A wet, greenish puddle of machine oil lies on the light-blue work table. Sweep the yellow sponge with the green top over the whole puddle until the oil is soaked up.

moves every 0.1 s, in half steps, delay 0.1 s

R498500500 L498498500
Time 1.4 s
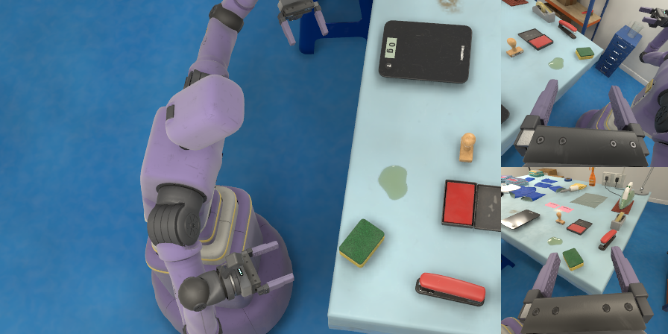C563 R470889387592516537539487409068e419936366 L486887514531531410409483463068e434913551

R506506502498498504500
R522516506496492508500
R540528512492488514500
R554540518490484522500
R562548522488480526500
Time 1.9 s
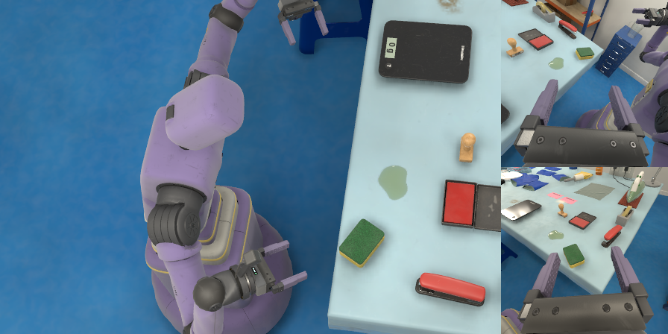C563 R479895390586528544548488413068e420934364 L486887514531531410409483463068e434913551

R564554524488478526500
R562560528486480526500
R558568532486480526500e546486508
R552576536488480526500e550498518
R544580540488480524500e546506524
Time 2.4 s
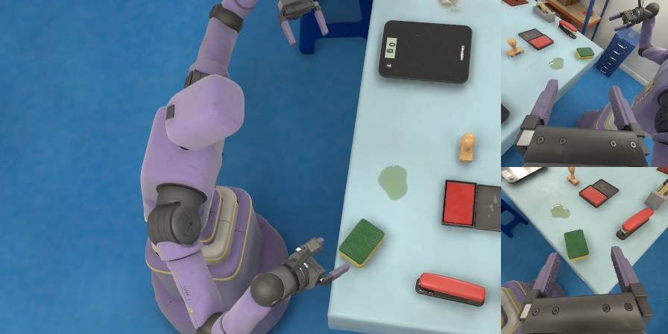C563 R497913399565554554567493426068e430930365 L486887514531531410409483463068e434913551

R534584544488482522500 L496498498
R524584546490486520500
R514572540492490514500
R506556530494492510500
R500534516
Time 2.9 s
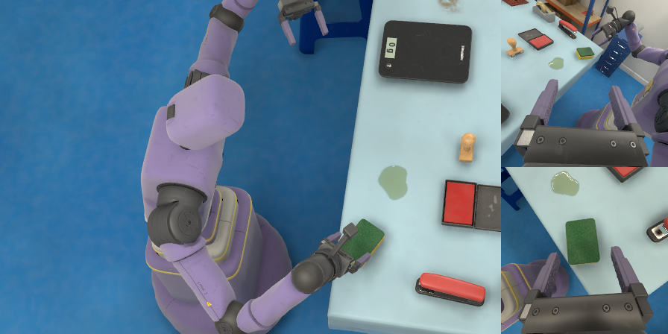C563 R504934410547568556577500436068e437934371 L486887514531531410409483463068e434913551

R498512506500498502500
hold
hold
hold
hold
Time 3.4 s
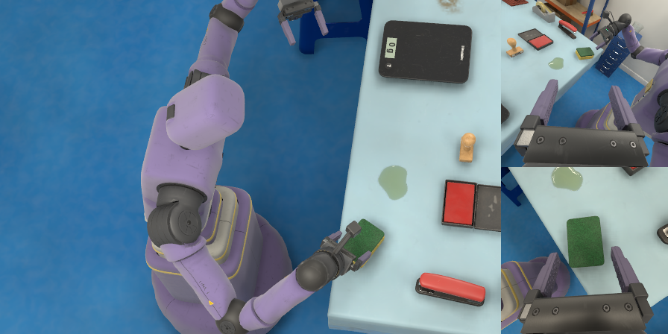C563 R504936411546568557577500437068e437934372 L486887514531531410409483463068e434913551

R496498498
R496498496
R496498496
hold
hold
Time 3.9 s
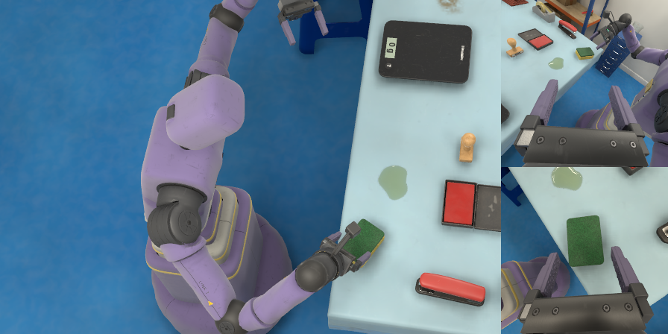C563 R504936410546568557577500437068e436934371 L486887514531531410409483463068e434913551

R502514508
R506532516
R510542518500502498500
R512544518
R512538518
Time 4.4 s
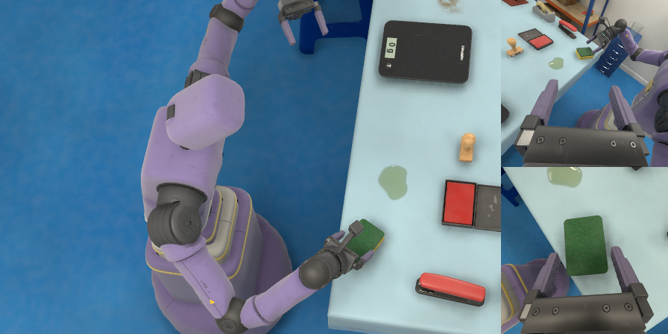C563 R506944414547568556577500436068e436938374 L486887514531531410409483463068e434913551

R510532516
R508528512
R506524510
R502514506
hold
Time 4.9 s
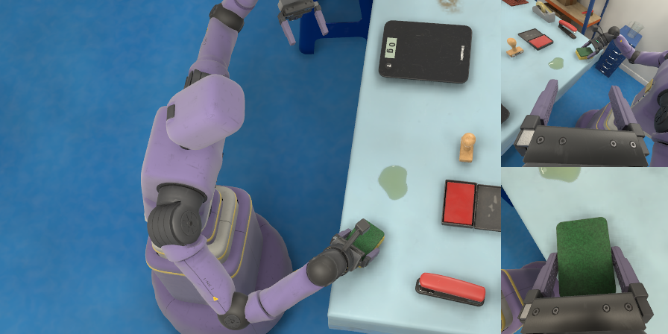C563 R509952418547568556577500436068e436941377 L486887514531531410409483463068e434913551

hold
R498498498500500500480
hold
hold
hold
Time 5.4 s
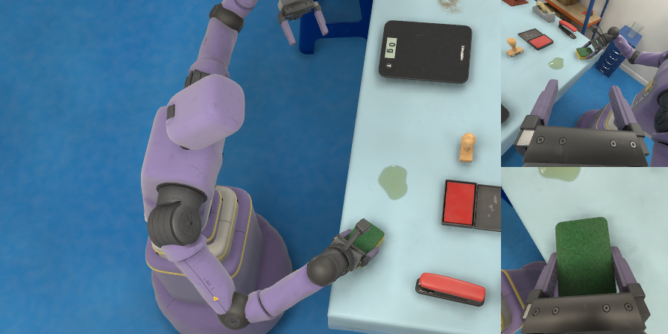C563 R509952418547568556577500436051e436941377 L486887514531531410409483463068e434913551

R498500498500500500493
hold
hold
hold
R504480506
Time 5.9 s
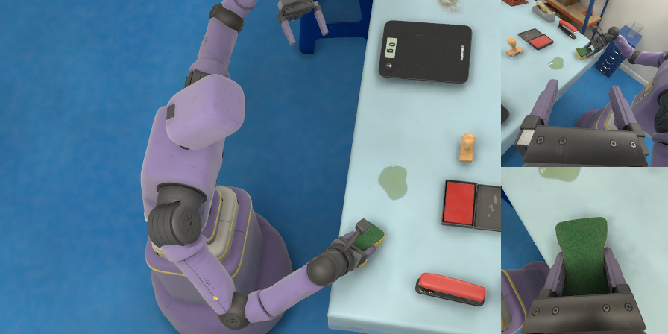C563 R509951418547568556577500436046e436941377 L486887514531531410409483463068e434913551

R514462516
R536466532500502500505
R554478548500504500500
R566488562500506500500
R574496568500508498490
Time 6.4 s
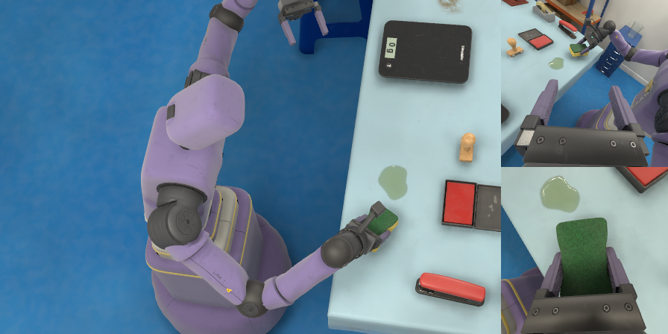C563 R523945431548569555575500434052e450936386 L486887514531531410409483463068e434913551

R574500568500508498490
R570500564500508498497
R554498552500506498503
R536498536500504498500
R518498516502502498497
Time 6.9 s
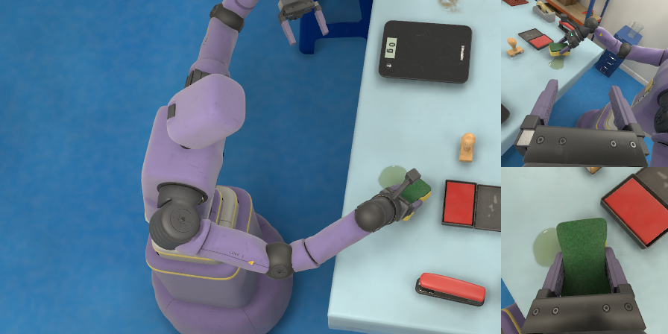C563 R539946445550569552572500430049e462927403 L486887514531531410409483463068e434913551

hold
hold
hold
hold
hold
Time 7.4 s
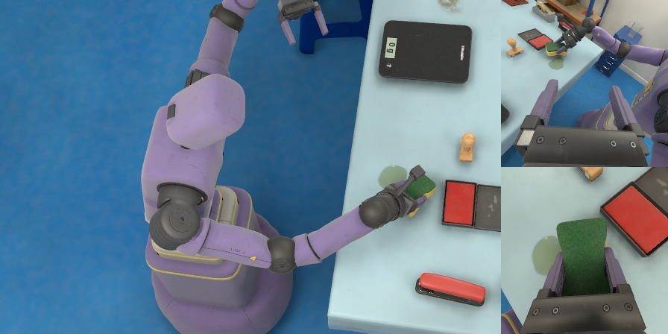C563 R540946445551568553572500430048e463927403 L486887514531531410409483463068e434913551

R492514502
R488530506498502500503
R484530512e490522514
R478524516
R472512522502500500492
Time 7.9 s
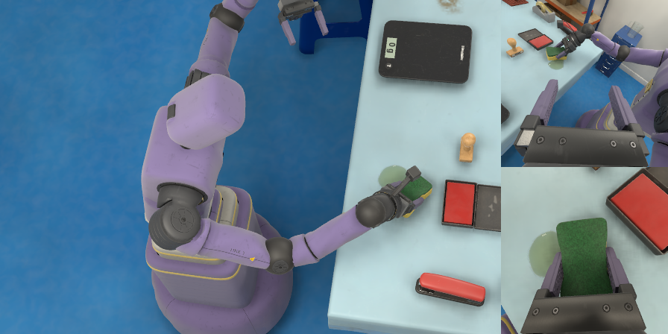C563 R537952447552568551571499429052e460932404 L486887514531531410409483463068e434913551

R466504528502500500490
R464504532500498500490
R464502532500498502505
R464502532500500502503
R464502532
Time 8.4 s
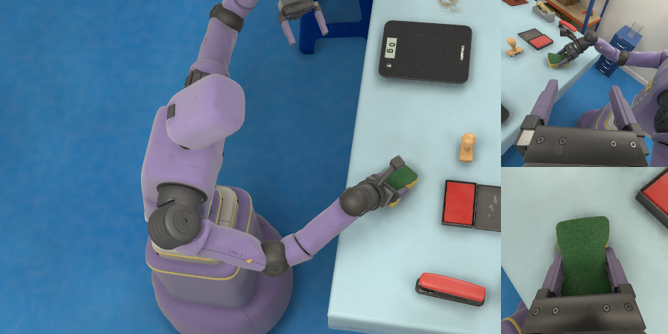C563 R528952456552568551571499429052e457937405 L486887514531531410409483463068e434913551

R464502530
R466502530500498502496
R476502530
R492502524500500502490
R510502506500500500490
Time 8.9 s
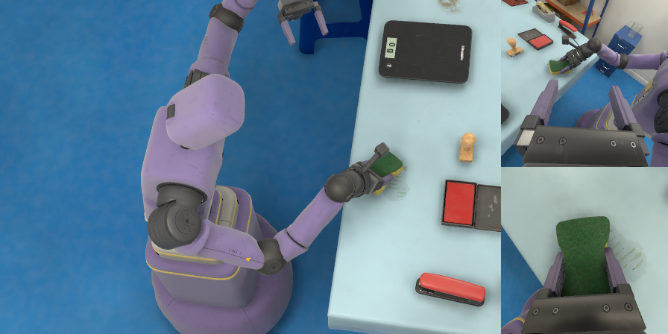C563 R523952463552569551571499429041e455939408 L486887514531531410409483463068e434913551

R522502488502500500507
R530502474
R534502466
R532502464
R530500464498500500496
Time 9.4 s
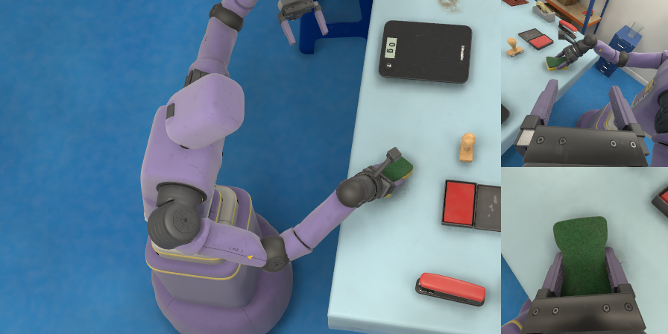C563 R530953458551568552571500430050e458935407 L486887514531531410409483463068e434913551

R530500466
R530500466500500500495
R526492466500500500490
R518482468
R500470466498500498507
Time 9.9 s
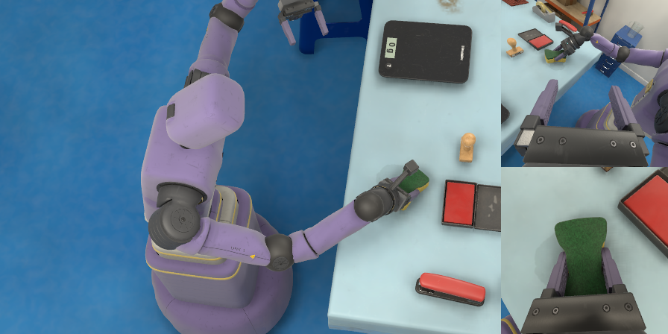C563 R538951449551569552572500430040e462930405 L486887514531531410409483463068e434913551

R478462464
R456470454500498500500e480518460
R442482446502496500497
R448490452500496500500
R460494466500496502496
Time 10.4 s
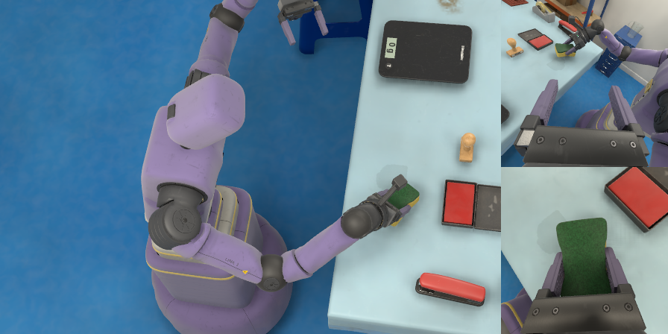C563 R527945437550568553573499431048e455935393 L486887514531531410409483463068e434913551

R478496482500496502490
R492498494500498500500
R498498500500500500507
hold
hold
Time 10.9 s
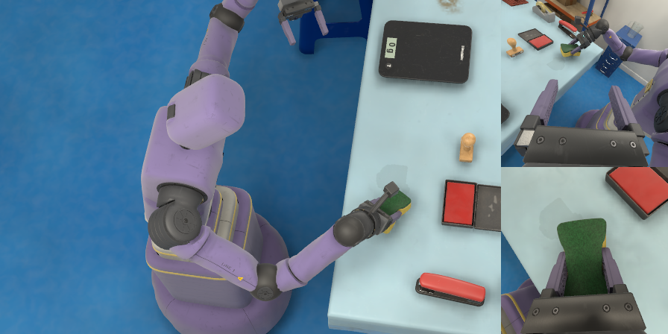C563 R525944435549569553574500432049e454935391 L486887514531531410409483463068e434913551

R496498498500500500497
hold
R498500498502500500490
hold
R496498500500500500507
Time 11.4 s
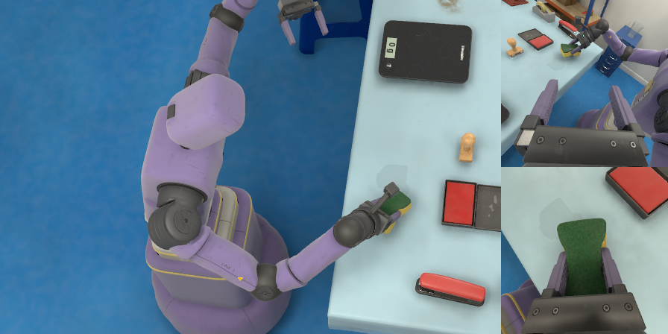C563 R525944435549568554574500432040e454935391 L486887514531531410409483463068e434913551

hold
hold
R498498498500500498497
R490498490
R478500476500498500500
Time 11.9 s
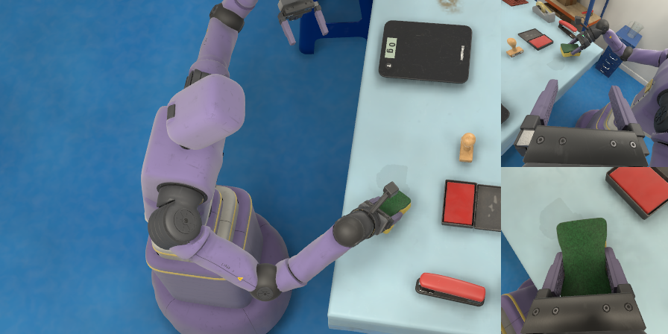C563 R524944433550568554574499433048e453936390 L486887514531531410409483463068e434913551

R462502460500496500500
R448502442500494500500
R442508440502494500500
R448520446502496500500
R464528462500496500500
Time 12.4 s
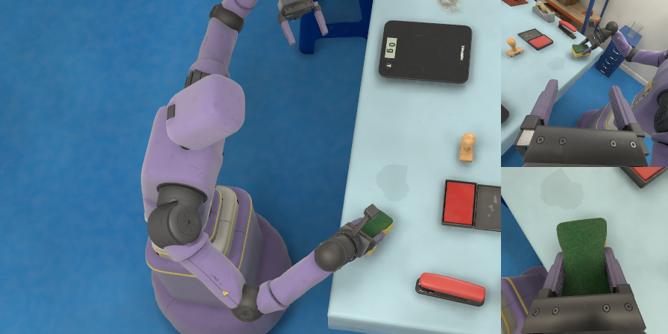C563 R511947420548568556577499436048e440939379 L486887514531531410409483463068e434913551

R480532478500498500503e476514496
R490524490e488512504
R494510496
hold
R498500498500500502490
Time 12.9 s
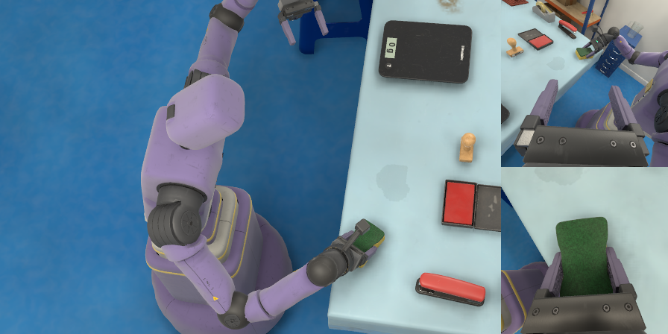C563 R509952418547568556577499436052e436941378 L486887514531531410409483463068e434913551

R498500498500500502490
R498500500500500500490
hold
R498500498500500500503
hold
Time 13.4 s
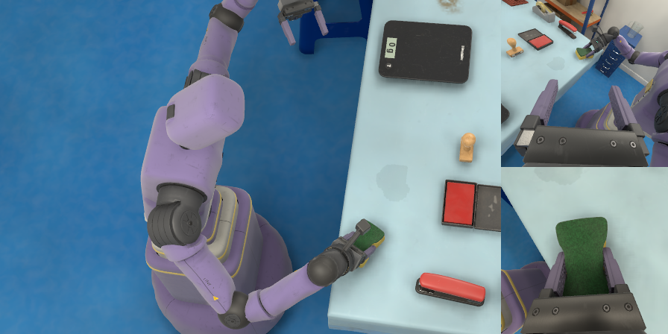C563 R509952418547568556577500436050e437941378 L486887514531531410409483463068e434913551

R496500500500500500496
hold
R498500498
hold
R498500498500500500520
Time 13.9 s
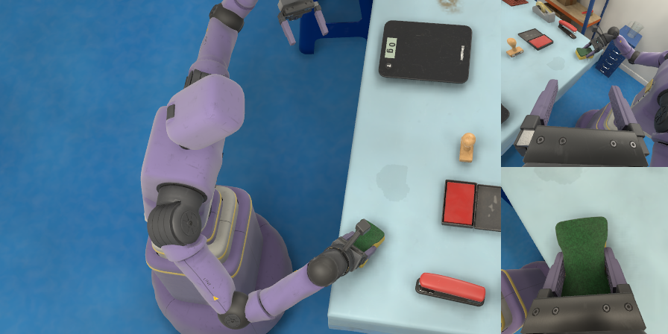C563 R509952418547568556577500436047e436941378 L486887514531531410409483463068e434913551

hold
hold
R498498500
R496494500
R492480494
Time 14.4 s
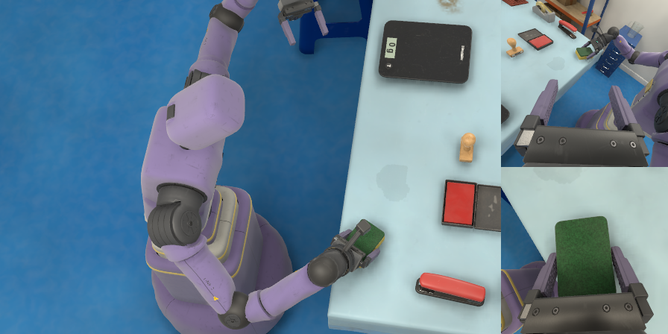C563 R509952418547568556577500436067e436941378 L486887514531531410409483463068e434913551

R488464486
R480448476
R474438468
R468434462
R464438460
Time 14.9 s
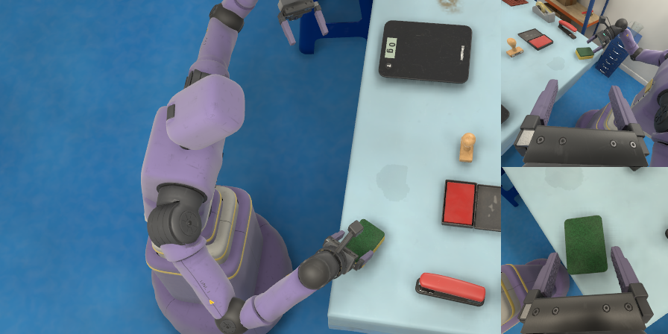C563 R503938411547568556577500436067e435935371 L486887514531531410409483463068e434913551

R470448466
R478462474
R488480486
hold
hold
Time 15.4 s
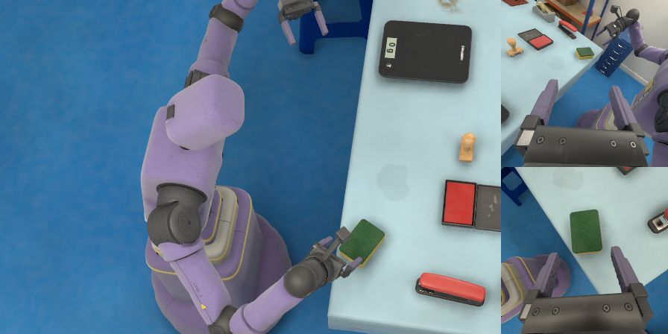C563 R499929405547568556577500436067e433931367 L486887514531531410409483463068e434913551

hold
hold
hold
hold
hold
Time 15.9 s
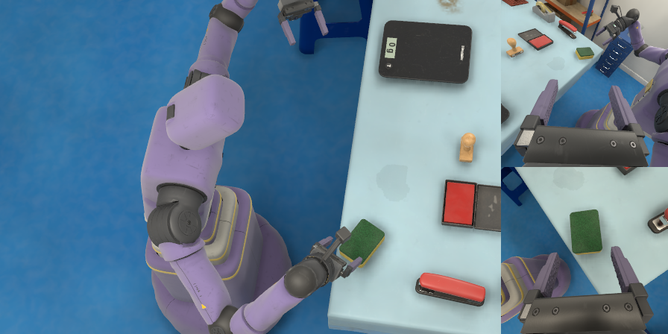C563 R499929405547568556577500436067e433931367 L486887514531531410409483463068e434913551

hold
hold
hold
hold
hold
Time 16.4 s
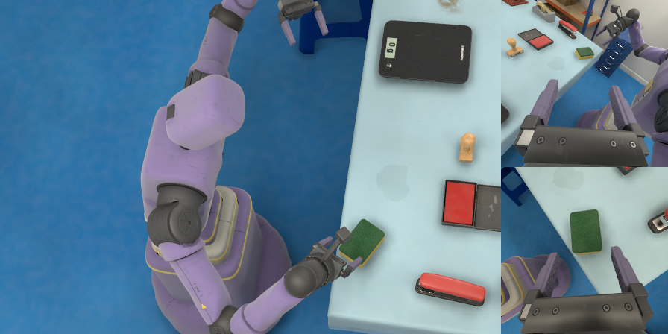C563 R499929405547568556577500436067e433931367 L486887514531531410409483463068e434913551

hold
hold
hold
hold
hold
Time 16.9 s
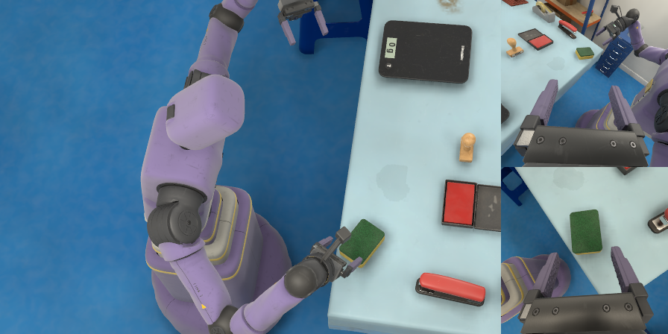C563 R499929405547568556577500436067e433931367 L486887514531531410409483463068e434913551

done
